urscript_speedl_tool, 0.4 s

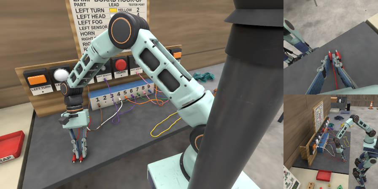R -269 532 400, 8 90 -43, -98 0 -19, 12. Base. Camera 558, -1 52 86, 100 1 0

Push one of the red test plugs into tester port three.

speedl(in_tool([0.022, 0.001, -0.050, 0.00, 0.00, 0.01]), a=5)
rq_move(255)
set_base([0.000, 0.000, 0.000])
